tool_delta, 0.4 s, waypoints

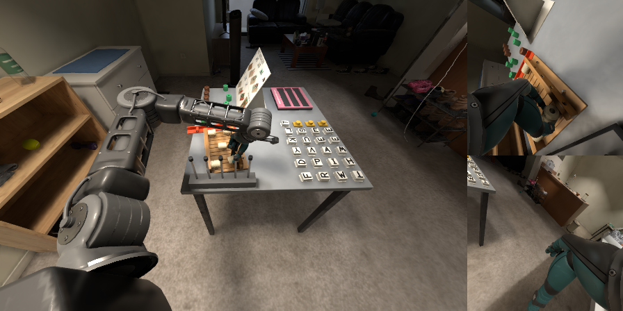R 409 395 -280, 0 100 0, 89 0 45, 96, tips 15 -12 123, 21 106 124, 4 106 125, -13 107 122. L -1 497 427, -39 87 -31, 17 -26 -95, 17, tips 16 -24 125, 15 -68 125, 7 -45 63, -10 -43 56. Base. Head 63 49. Camera 557, 0 75 66, 100 0 0

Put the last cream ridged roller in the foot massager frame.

L505498508500500500485t501485497i502513496m500500501r500501501 B500500500 E499500
